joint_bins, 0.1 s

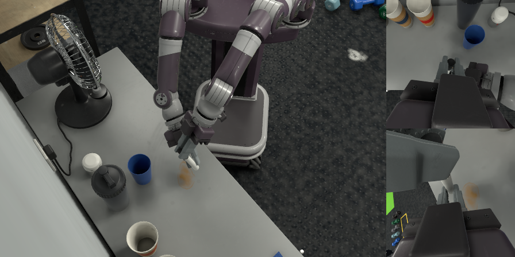R joints 2 27 63 47 102 30 -102, 654 -100 89, 68 47 -57, 32 -88 -34, 16. L joints -24 66 -15 59 20 35 -46, 670 -129 184, 44 -42 -79, -80 -58 -15, 16. Torso joints 713. Camera 1234 1 1286, -50 -9 -86, -14 99 -2

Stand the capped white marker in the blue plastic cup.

128 128 128 128 128 128 128 1 128 128 128 127 128 129 129 0 128
